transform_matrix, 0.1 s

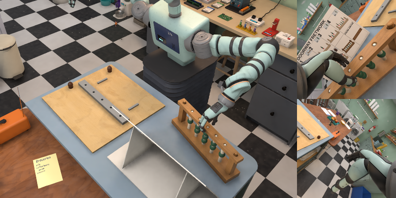R 411 -375 293, 0 0 -100, 100 0 0, 81, tips 13 -10 103, 18 89 104, 3 90 105. L 428 547 137, 1 4 -100, -99 17 0, 43, tips 13 -12 105, 18 -67 105, 3 -67 105. Base. Camera 1132 942 993, -50 -53 -69, -75 66 4
right matrix: 0.000 1.000 -0.002 0.411 1.000 0.000 0.000 -0.375 0.000 -0.002 -1.000 0.293; gripper: 0.081; thumb: 0.013 -0.010 0.103; index: 0.018 0.089 0.104; middle: 0.003 0.090 0.105
left matrix: -0.167 -0.986 0.006 0.428 -0.985 0.167 0.042 0.547 -0.043 0.001 -0.999 0.137; gripper: 0.043; thumb: 0.013 -0.012 0.105; index: 0.018 -0.067 0.105; middle: 0.003 -0.067 0.105
base: 0.000 0.000 0.000

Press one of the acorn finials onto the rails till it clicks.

right matrix: 0.000 1.000 -0.002 0.411 1.000 0.000 0.001 -0.375 0.001 -0.002 -1.000 0.293
left matrix: -0.167 -0.986 0.006 0.429 -0.985 0.167 0.042 0.546 -0.043 0.001 -0.999 0.154; gripper: 0.040; thumb: 0.013 -0.013 0.105; index: 0.018 -0.066 0.105; middle: 0.003 -0.066 0.105
